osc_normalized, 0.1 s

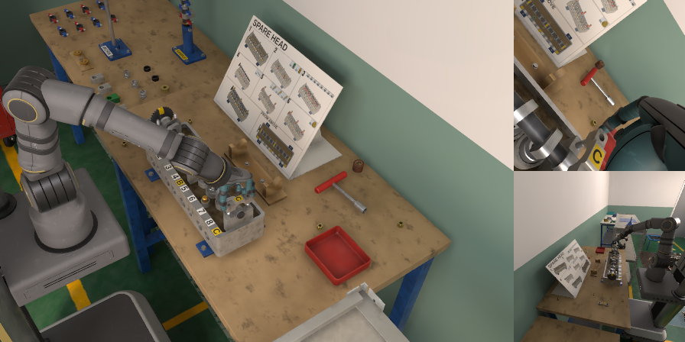R 407 -239 172, 0 -11 -99, 100 0 0, 45, tips 13 0 105, 13 76 105, 5 38 53. Base. Camera -20 -934 1101, 39 58 -72, 84 -55 2

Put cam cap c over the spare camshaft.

[0.001, -0.001, -0.016, 0.000, 0.000, 0.000, 0.27, 0.000, 0.000, 0.000, 0.000, 0.000, 0.000, 0.000, 0.000, 0.000, 0.000, 0.000, 0.000]
